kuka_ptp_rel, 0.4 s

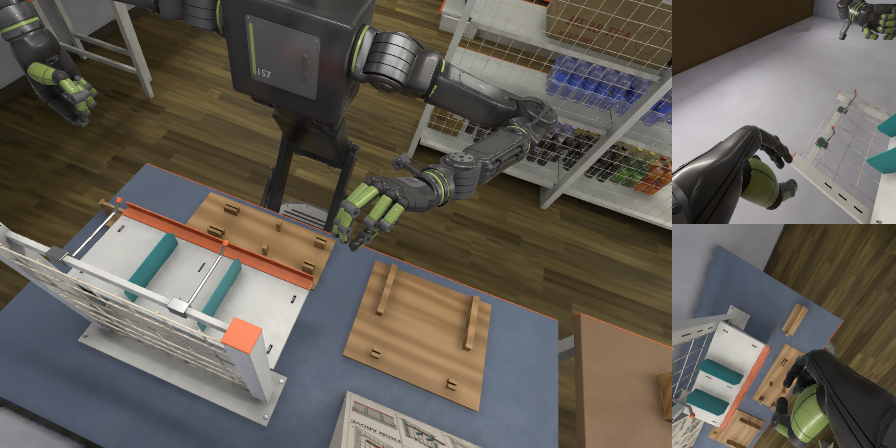R joints 105 70 -81 110 119 -87 145, 416 -211 1188, 15 89 -44, -5 -44 -90, 6, tips 18 32 106, 18 62 107, 6 43 74, -10 40 66, -22 39 59. L joints 137 103 -134 129 154 -5 -90, 458 282 1199, 83 -30 -48, -27 53 -80, 22, tips 15 -28 124, 24 -65 126, 6 -65 125, -10 -40 66, -21 -39 59. Torso joints 471. Base. Camera 734 313 1632, -55 -11 -83, -36 93 11

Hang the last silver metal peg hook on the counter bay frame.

R: PTP_REL {A1 -0.08, A2 0.44, A3 0.03, A4 0.32, A5 0.03, A6 0.00, A7 -0.13}
R: GRIP(26.9)
R: SET_thumb({thumb_x -1.9, thumb_y -18.1, thumb_z 4.0})
R: SET_index({index_x -2.7, index_y 19.1, index_z 3.6})
L: PTP_REL {A1 -0.82, A2 0.29, A3 0.84, A4 0.25, A5 -0.25, A6 -0.11, A7 0.22}
L: GRIP(50.3)
L: SET_thumb({thumb_x 0.0, thumb_y 18.6, thumb_z 0.0})
L: SET_index({index_x 0.1, index_y -18.8, index_z 0.1})
L: SET_middle({middle_x 0.0, middle_y -18.7, middle_z 0.0})
